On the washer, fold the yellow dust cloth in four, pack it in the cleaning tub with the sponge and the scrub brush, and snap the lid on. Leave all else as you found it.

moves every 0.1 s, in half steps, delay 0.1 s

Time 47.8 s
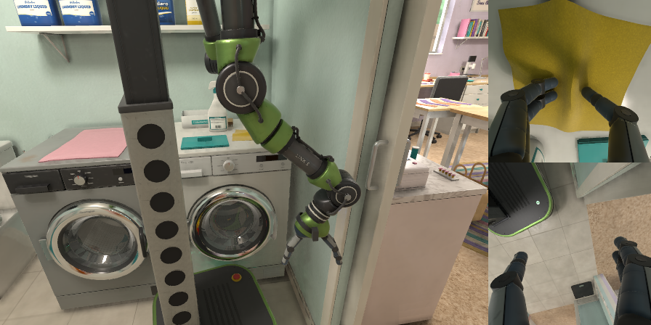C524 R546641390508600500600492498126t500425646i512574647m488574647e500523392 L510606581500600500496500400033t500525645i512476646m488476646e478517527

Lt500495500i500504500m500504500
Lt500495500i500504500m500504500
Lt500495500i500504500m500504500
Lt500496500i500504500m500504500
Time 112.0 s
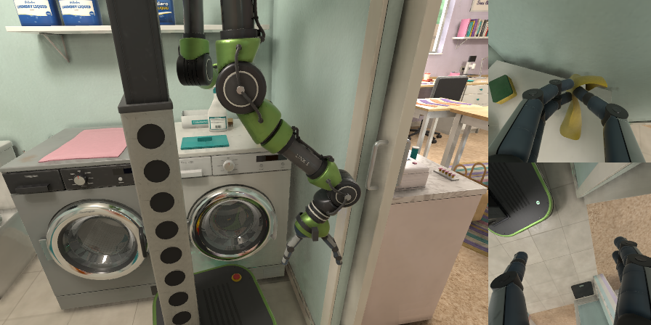C524 R546641390508600500600492498126t500425646i512574647m488574647e500523392 L522564565571561535539509408000t500514645i512498646m488499646e461521477

hold
hold
hold
hold
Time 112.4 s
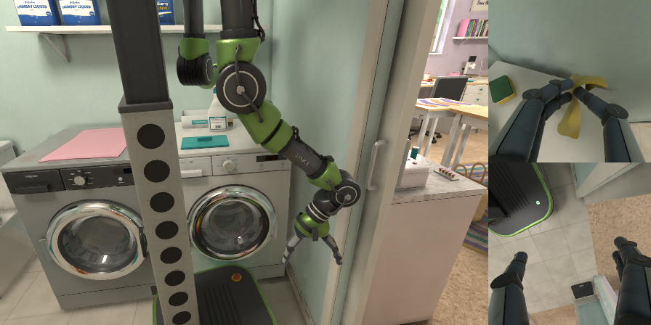C524 R546641390508600500600492498126t500425646i512574647m488574647e500523392 L522564565571561535539509408000t500514645i512498646m488499646e461521477

hold
hold
hold
hold
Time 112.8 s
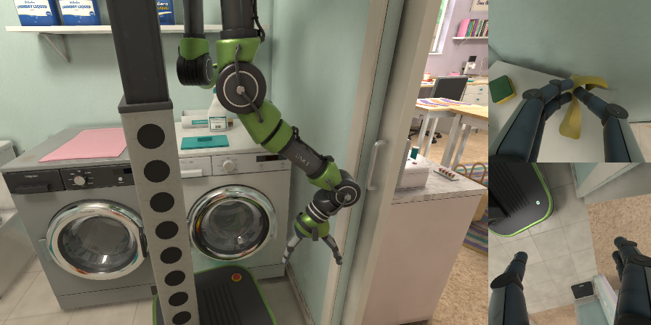C524 R546641390508600500600492498126t500425646i512574647m488574647e500523392 L522564565571561535539509408000t500514645i512498646m488499646e461521477

hold
hold
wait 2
L500504500500498500500
L500504500500494503500
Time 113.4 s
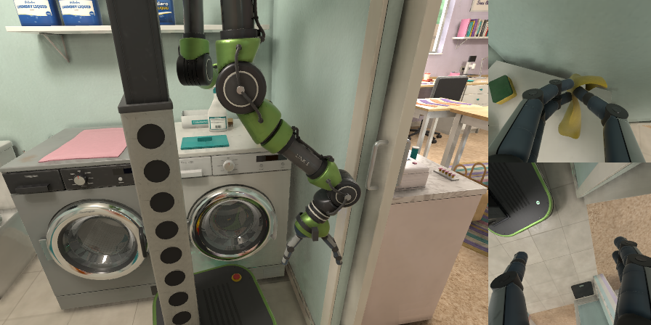C524 R546641390508600500600492498126t500425646i512574647m488574647e500523392 L522564565571561535539509408000t500514645i512498646m488499646e461521477

L501504502497490505500
L501504504495484507500
L500504506492478509500
L501504507491474511500
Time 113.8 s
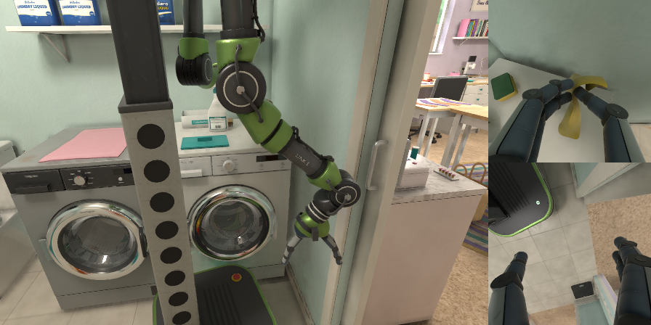C524 R546641390508600500600492498126t500425646i512574647m488574647e500523392 L523564566567564539544508410000t500514645i512498646m488499646e460521476

L501504507491472511500
L502504509491472511500
L502504509491472511500
L501504510489472512500
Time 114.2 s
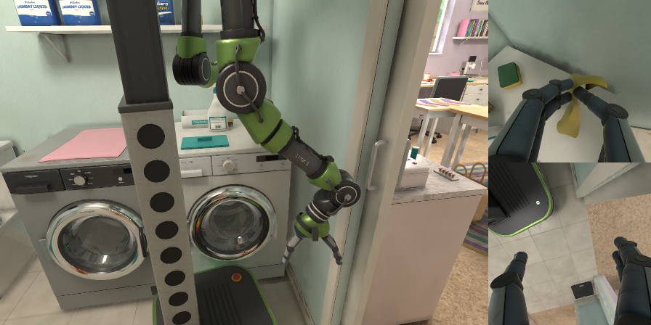C524 R546641390508600500600492498126t500425646i512574647m488574647e500523392 L523564567557570544556507417000t500514645i512498646m488499646e458520474

L502504509488472511500
L502502509488472511500
L502502509489472509500
L502504509488472508500
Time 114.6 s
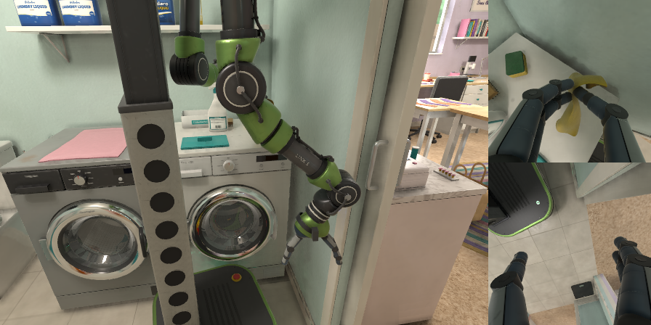C524 R546641390508600500600492498126t500425646i512574647m488574647e500523392 L523565569545576547567506426000t500514645i512498646m488499646e457520474

L502504509488472508500
L502504511488470508500
L504506510488470508500
L504506510487470506500
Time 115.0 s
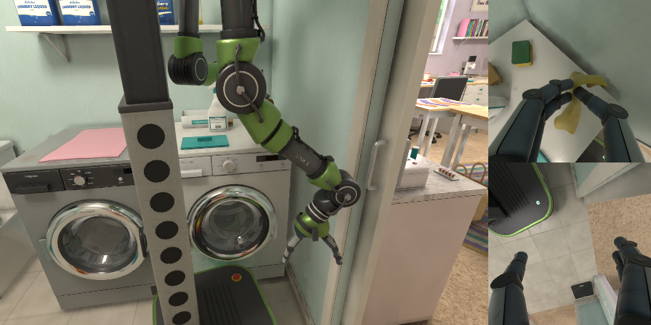C524 R546641390508600500600492498126t500425646i512574647m488574647e500523392 L523565570534581548578505437000t500514645i512498646m488499646e455520476

L504508510487472506500
L505508512487472506500
L505510512488472505500
L508510512488470505500
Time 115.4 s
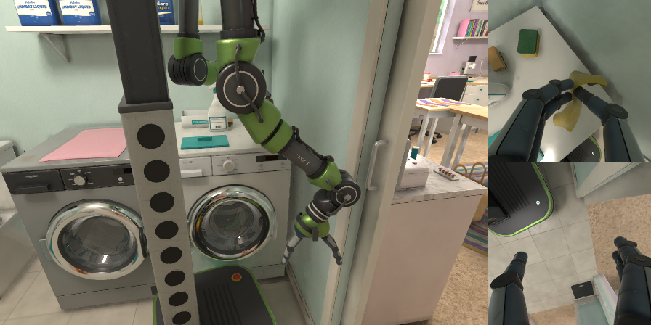C524 R546641390508600500600492498126t500425646i512574647m488574647e500523392 L523566572524585547586504449000t500514645i512498646m488499646e455521479

L508510512487470503500
L508510512487470503500
L508510512489470502500
L508512512489470502500
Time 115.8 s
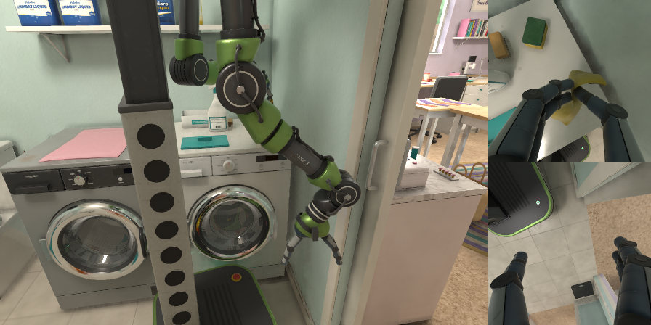C524 R546641390508600500600492498126t500425646i512574647m488574647e500523392 L524567574515589544593503464000t500513645i512498646m488499646e456521482

L508512512489470502500
L509512513489470502500
L509512513489470499500
L508512512489472499500
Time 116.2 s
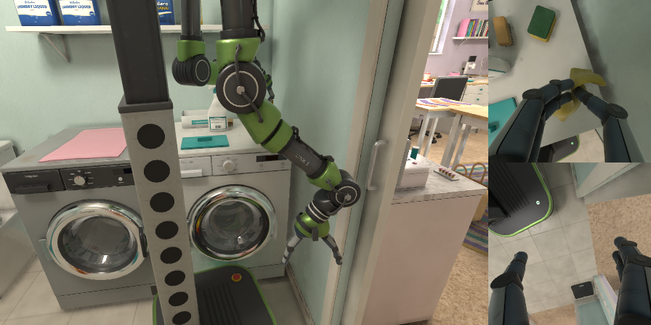C524 R546641390508600500600492498126t500425646i512574647m488574647e500523392 L526568576506592540598502481000t500513645i512498646m488499646e458522486

L508512512489472499500
L508512512489470499500
L508512512489470499500
L509512513489470499500
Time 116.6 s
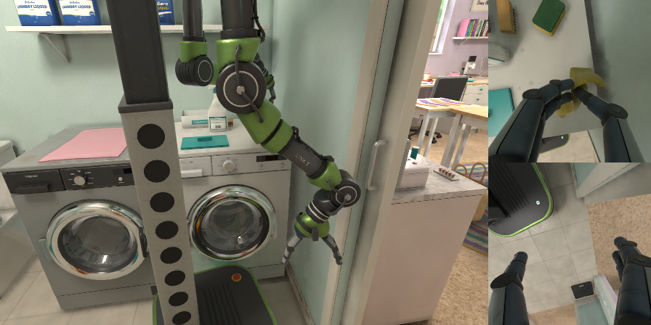C524 R546641390508600500600492498126t500425646i512574647m488574647e500523392 L527570578501594535600501495000t500513645i512498646m488499646e459523489

L508510512489474499500
L506510510490476498500
L505508509493482498500
L502508506496486498500
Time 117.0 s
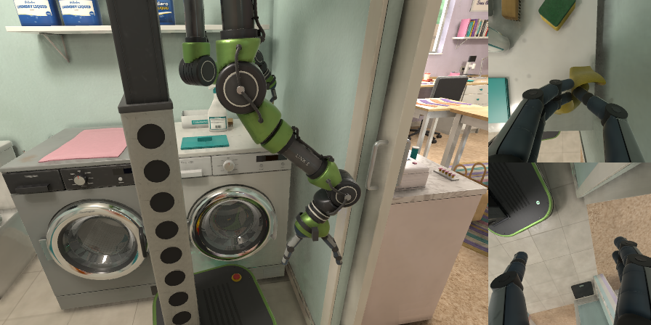C524 R546641390508600500600492498126t500425646i512574647m488574647e500523392 L528571580497596529600500509000t500513645i512498646m488499646e462523492

hold
hold
hold
hold
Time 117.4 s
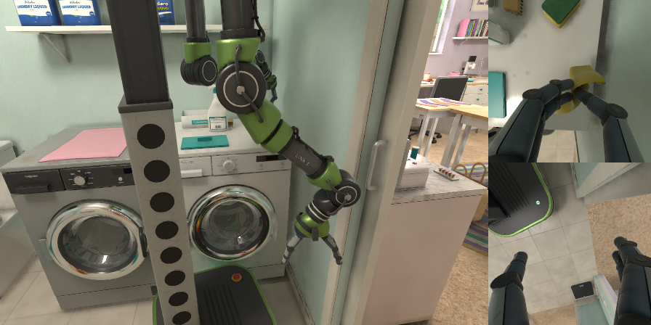C524 R546641390508600500600492498126t500425646i512574647m488574647e500523392 L528571580496596528599500513000t500513645i512498646m488499646e462523493

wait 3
L497504497
L498504494
L497504487
L496504480
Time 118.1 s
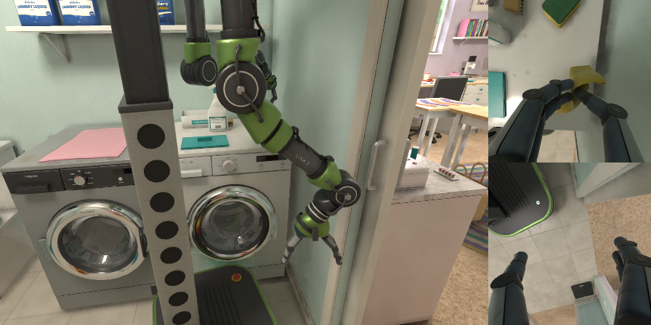C524 R546641390508600499600492498126t500425646i512574647m488574647e500523392 L528572580496596528599500513000t500513645i512498646m488499646e462523492

L495504473
L492504467503500500500
L493506464
L491508463
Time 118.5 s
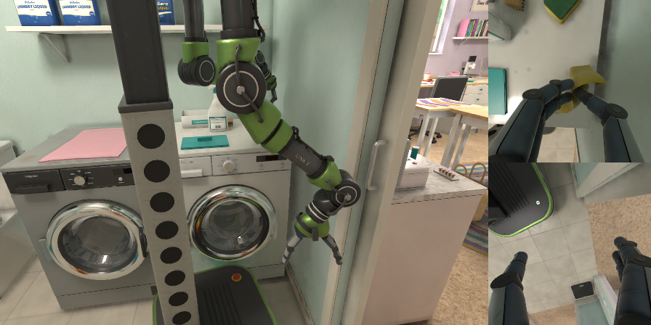C524 R546641390508600499600492498126t500425646i512574647m488574647e500523392 L527572576496596528599500513000t500513645i512498646m488499646e459522489

L491506463503500500500
L493506464
L491510465
L489512467502500499500
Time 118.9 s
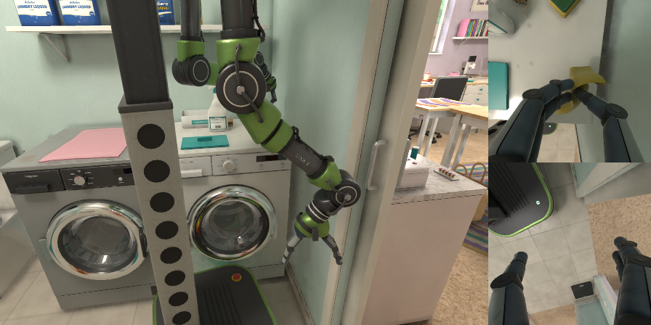C524 R546641390508600499600492498126t500425646i512574647m488574647e500523392 L526572570496595530599500514000t500513645i512498646m488499646e455522485

L485520473
L481524482
L479528494500500497500
L477528504498500494500
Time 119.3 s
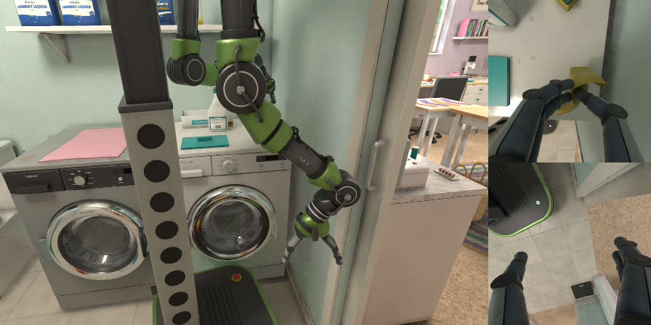C524 R546641390508600500600492498126t500425646i512574647m488574647e500523392 L524574566496595530599499513000t500513645i512498646m488499646e452521482

L475528511495500494500
L475526517492500494500
L475522520492500494500
L475520520491500492500
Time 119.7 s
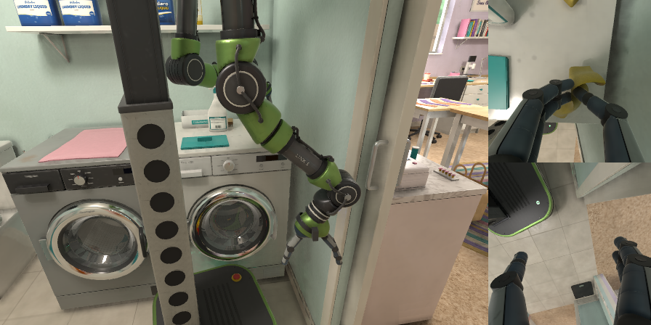C524 R546641390508600500600492498126t500425646i512574647m488574647e500523392 L521578568499596528599497514000t500513645i512498646m488499646e453521480

L473520521491500492500
L473520521491500492500
L475520520489500494500
L479518518492500494500
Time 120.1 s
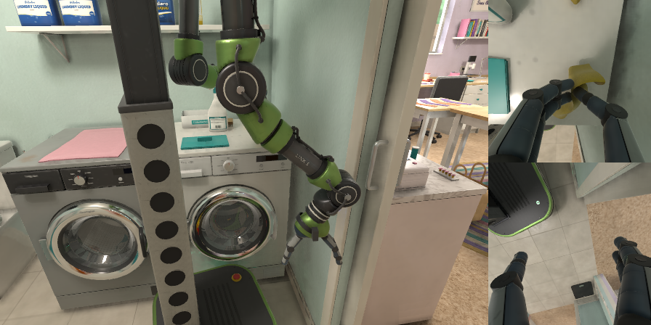C524 R546641390508600500600492498126t500425646i512574647m488574647e500523392 L517581571503597523599493514000t500513645i512498646m488499646e456521481

L483514514493500495500
L487512509
hold
hold
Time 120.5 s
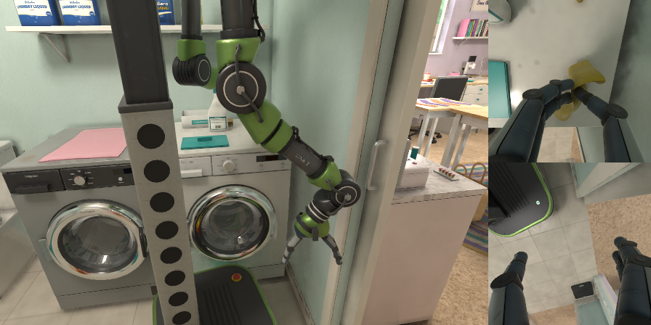C524 R546641390508600500600492498126t500425646i512574647m488574647e500523392 L514583573506598519599491514000t500513645i512498645m488499646e458522482

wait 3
L500504500499500498500
hold
L498504501
L498504501500498500500
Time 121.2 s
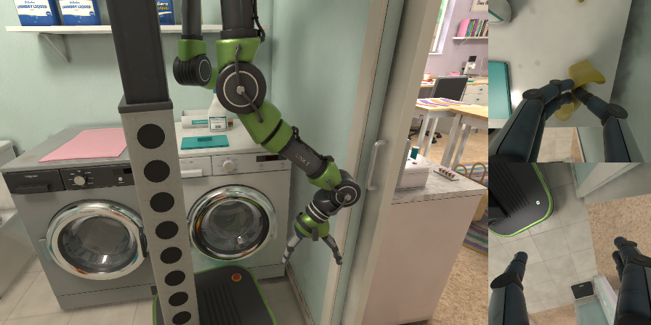C524 R546641390508600500600492498126t500425646i512574647m488574647e500523392 L514583573506598519599491514000t500513645i512498645m488499646e458522482

L498504504498494501500
L497504508497490500500
L496504511496484498500
L495506515495478497500
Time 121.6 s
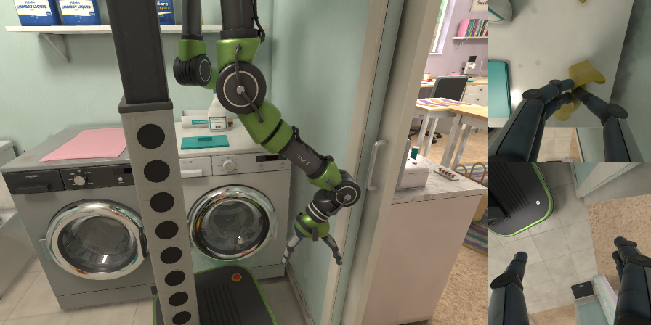C524 R546641390508600500600492498126t500425646i512574647m488574647e500523392 L514583574506598518598491517000t500513645i512498645m488499646e459522483

L496506517495476497500
L495506518495474497500
L495504518495474497500
L492506518496474495500
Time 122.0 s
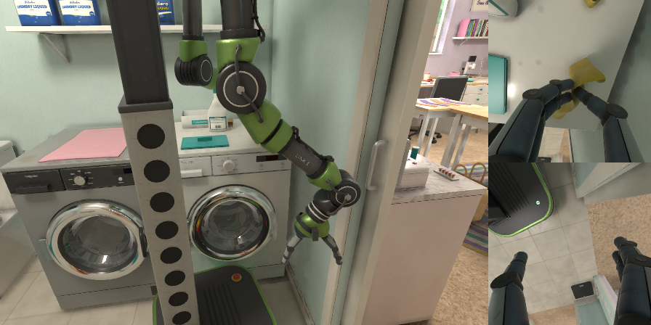C524 R546641390508600500600492498126t500425646i512574647m488574647e500523392 L513583576505599516595490530000t500513645i512498645m488499646e459522484

L489508518496476495500
L486514515495482494500
L482518510496490493500
L480524507495498491500
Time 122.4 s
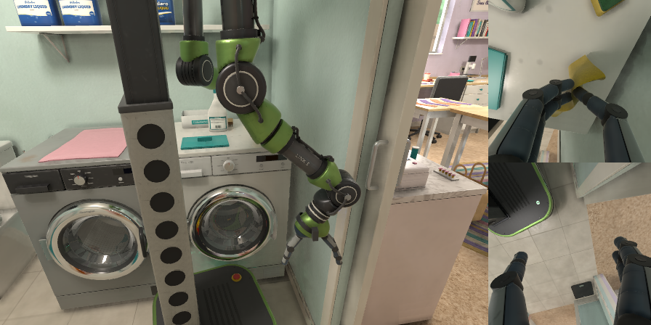C524 R546641390508600500600492498126t500425646i512574647m488574647e500523392 L512584579506599513590489541000t500513645i512498645m488499646e460522485

L478526506495502491500
L480524504495504491500
L481522503496504493500
L486516502
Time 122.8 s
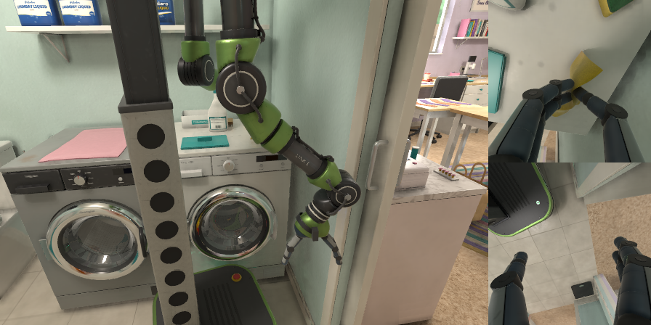C524 R546641390508600500600492498126t500425646i512574647m488574647e500523392 L509587580511599511590486541000t500513645i512498645m488499646e461522485

L490514501
L494508500499502498500
hold
hold
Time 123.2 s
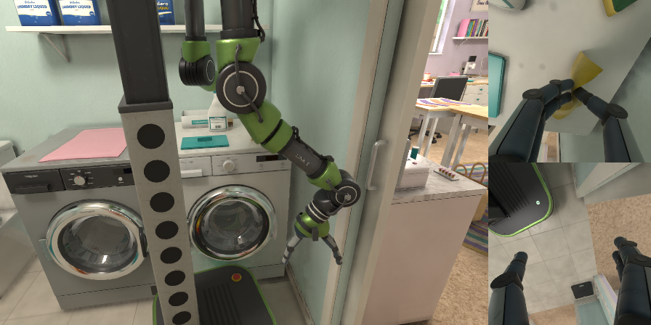C524 R546641390508600500600492498126t500425646i512574647m488574647e500523392 L507589580513599510590485540000t500513645i512498645m488499646e462522486

L500504500
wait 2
L497506500
L496508498502502499500
L490510498503504497500
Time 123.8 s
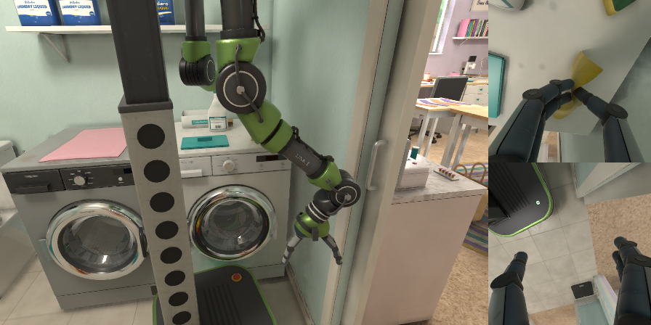C524 R546641390508600500600492498126t500425646i512574647m488574647e500523392 L507589580513599509590484540000t500513645i512498645m488499646e462522486

L486514496503506495500
L482518495503508495500
L481522493503510495500
L479524494505510493500
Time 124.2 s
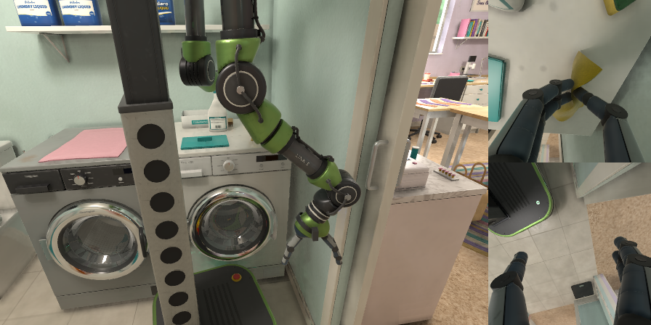C524 R546641390508600500600492498126t500425646i512574647m488574647e500523392 L505590580515598511591482537000t500513645i512498645m488499646e462522485

L479524494505510493500
L478524493506510492500
L478524493506510492500
L479526492508510491500
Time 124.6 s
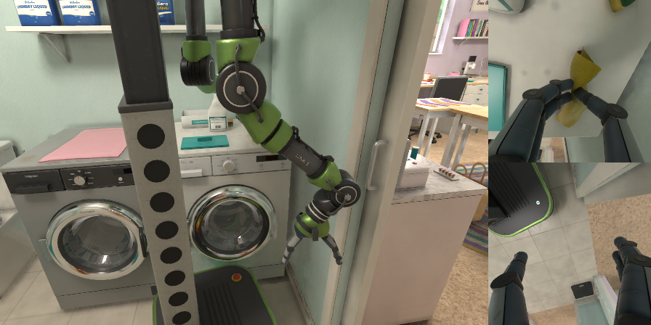C524 R546641390508600500600492498126t500425646i512574647m488574647e500523392 L502594579520597512592477531000t500513645i512498645m488499646e463522484

L479526492509508489500
L482524492509508489500
L485522492511506491500
L486518493509504492500
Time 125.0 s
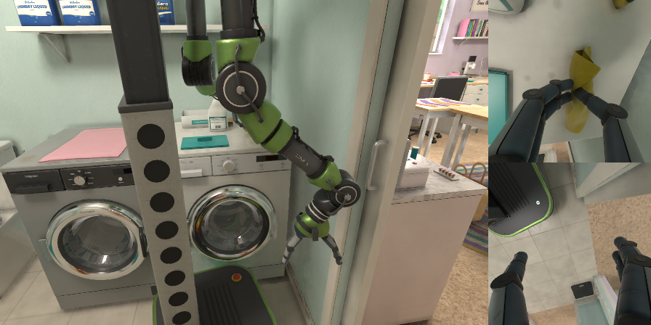C524 R546641390508600500600492498126t500425646i512574647m488574647e500523392 L500597578526595516592471525000t500513645i512498645m488499646e464522483

L490514495506504495500
L495510497
hold
hold
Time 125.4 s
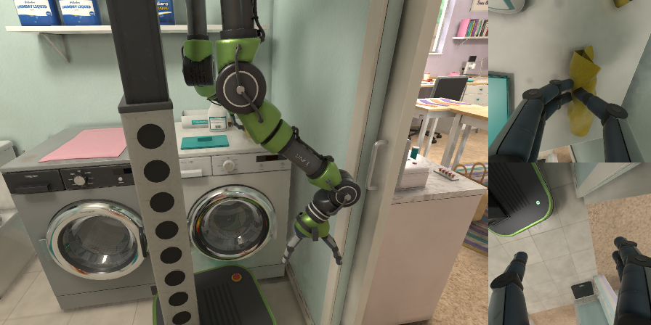C524 R546641390508600500600492498126t500425646i512574647m488574647e500523392 L498598577529594518592467522000t500513645i512498645m488499646e464522482

hold
L496504498499498498500
L495506497500496497500
L490508495500492494500
L489510494502490493500
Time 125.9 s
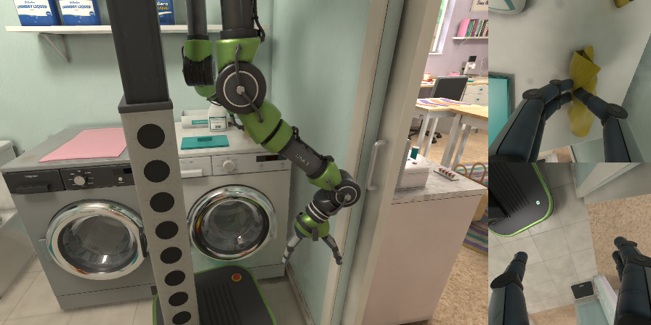C524 R546641390508600500600492498126t500425646i512574647m488574647e500523392 L498599577529594518591467523000t500513645i512498645m488499646e464522482

L485510492503486492500
L481512490503484492500
L480512489505482490500
L478514487504480489500
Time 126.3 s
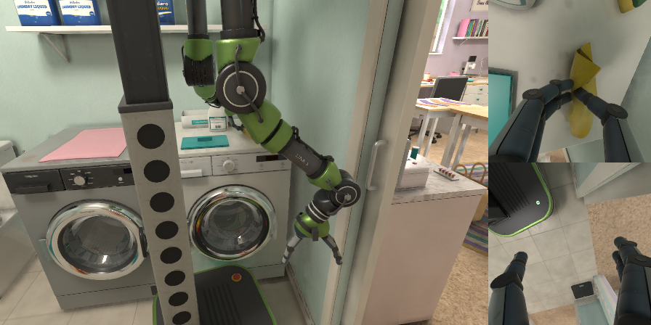C524 R546641390508600500600492498126t500425646i512574647m488574647e500523392 L496599576532592522588463529000t500513645i512498645m488499646e465521479

L478514487505480488500
L478514487505482488500
L480514486507484486500
L478514484507484486500
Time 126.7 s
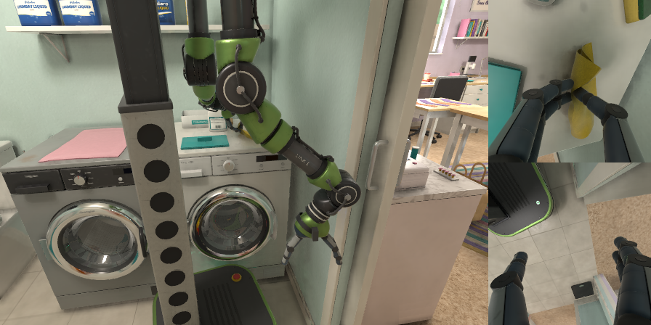C524 R546641390508600500600492498126t500425646i512574647m488574647e500523392 L493601574535589528582456537000t500513645i512498645m488499646e467521475

L481514485507486486500
L483512486506488489500
L486510491506490492500
L491510492505492493500
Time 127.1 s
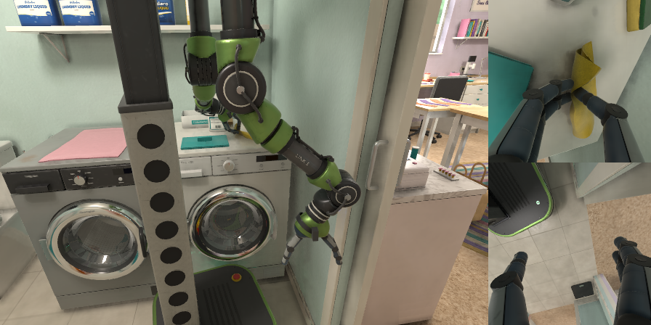C524 R546641390508600500600492498126t500425646i512574647m488574647e500523392 L490602572539586533576449541000t500513645i512498645m488499646e469520473

hold
hold
L497504500
hold
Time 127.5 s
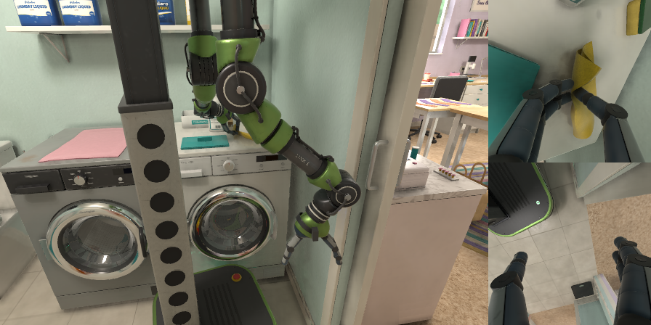C524 R546641390508600500600492498126t500425646i512574647m488574647e500523392 L489603571540584536573447542000t500513645i512498645m488499646e470520473

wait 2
Li500504498
Lt500498499i500498500m500498500
Lt500507500i500485501m500485501
Lt500513501i500480501m500477501
Lt500513501i500479501
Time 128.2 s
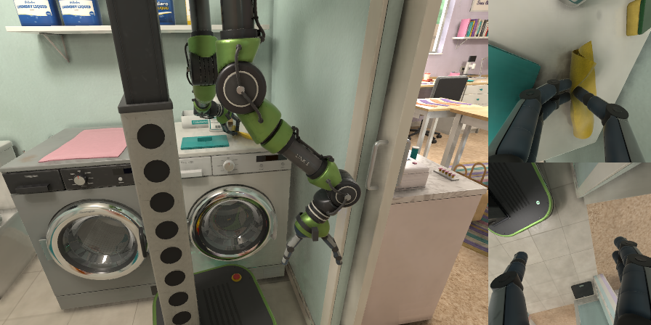C524 R546641390508600500600492498126t500425646i512574647m488574647e500523392 L489603571540584536573447542013t500518645i512488646m488488647e470520473

Lm500486500
hold
hold
Lm500499500
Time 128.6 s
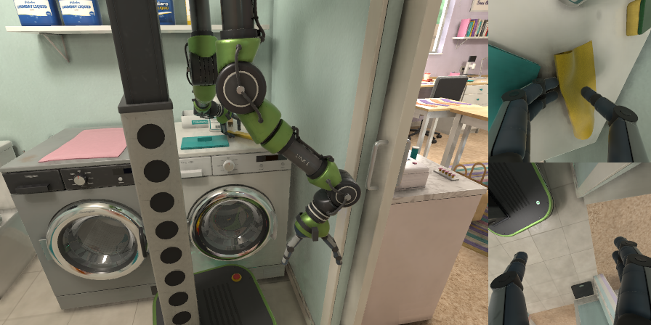C524 R546641390508600500600492498126t500425646i512574647m488574647e500523392 L489603571540584536573447542034t500526645i512475647m488474647e470520473

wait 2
L496502498
L492498497498502501500
L485488492497504505500
L481478487492508509500
L480466486488514516500
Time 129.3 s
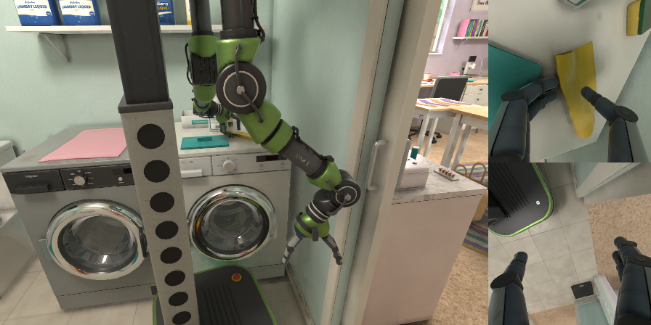C524 R546641390508600500600492498126t500425646i512574647m488574647e500523392 L488601571540585535575448542035t500526645i512474647m488474647e471520472

L483460486483520520500
L489458491483524523500
L495462494483528523500
L504468499486532523500
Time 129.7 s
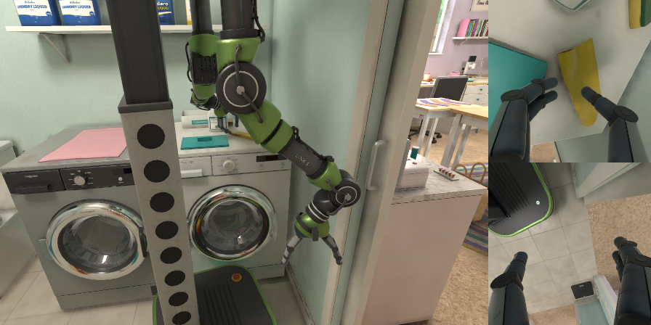C524 R546641390508600500600492498126t500425646i512574647m488574647e500523392 L485595568534591524583460537035t500526645i512474647m488474647e470519471

L513474502486534520500
L520478504490536519500
L522480504490536516500
L524480503492536518500
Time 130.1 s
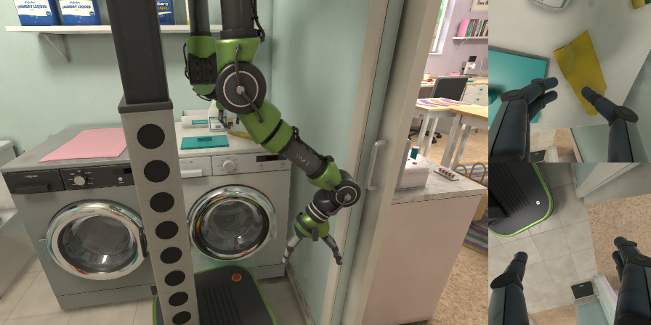C524 R546641390508600500600492498126t500425646i512574647m488574647e500523392 L487591568526596512593472524035t500526645i512474647m488474647e467521475

L525480505492536518500
L525480505493538519500
L525482505495536518500
L524484503493534517500
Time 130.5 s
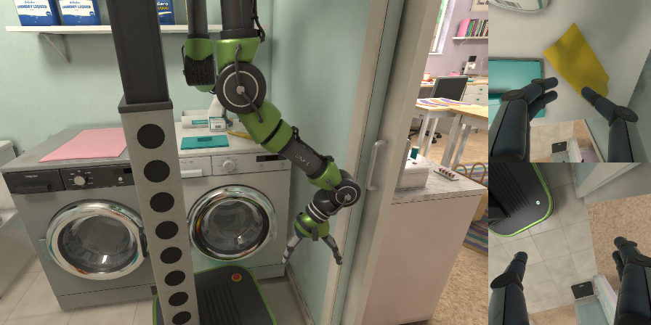C524 R546641390508600500600492498126t500425646i512574647m488574647e500523392 L491587569518598504598482506035t500526645i512474647m488474647e465522481

L522486504495530515500
L518490503496524511500
L513494502499516508500
L506498500498510504500
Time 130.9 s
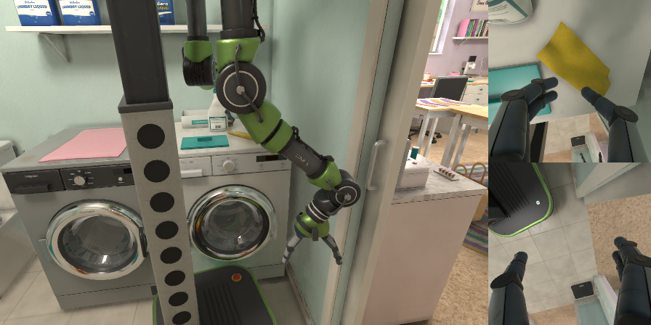C524 R546641390508600499600492498126t500425646i512574647m488574647e500523392 L494584569510599500599490491035t500526645i512474647m488474647e464522486

hold
hold
L500504500500500500500
hold
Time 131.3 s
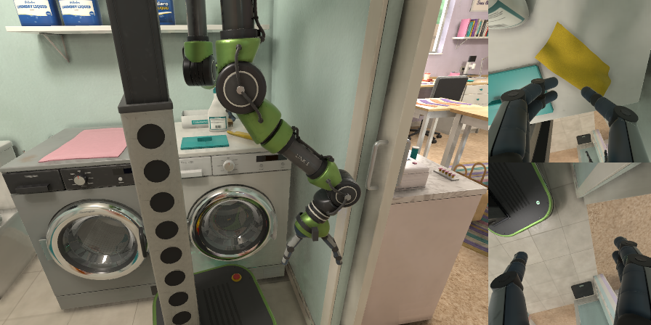C524 R546641390508600499600492498126t500425646i512574647m488574647e500523392 L494584569509600499599491488035t500526645i512474647m488474647e464522487

hold
L502504499500502500500t500504500i500496500m500496500
L504506499501506502500t500507500i500494500m500494500
L508510501501514504500i500494500m500494500
L511512504502522506500
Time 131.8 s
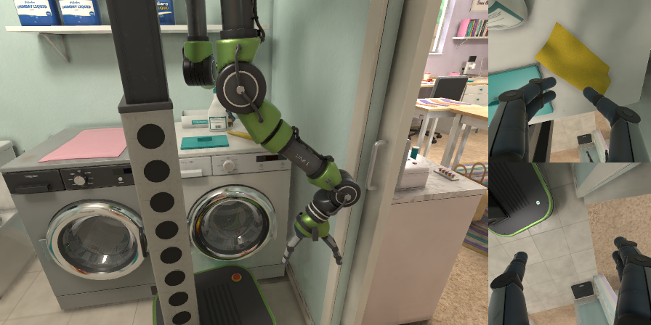C524 R546641390508600500600492498126t500425646i512574647m488574647e500523392 L495584569508600499599492485045t500532645i512470647m488470647e464522487

L515516505501528507500
L517518504501532507500
L521518503502536509500
L522520504502538509500
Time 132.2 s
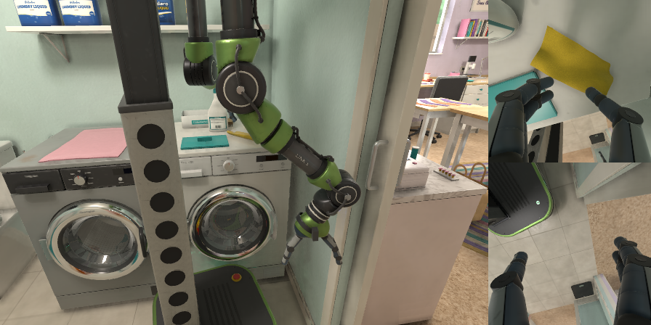C524 R546641390508600500600492498126t500425646i512574647m488574647e500523392 L497586570504600499595496469048t500533645i512468647m488468647e464523492

L524524503504538507500
L521528503504538507500
L517540501502536506500
L516550500503534503500
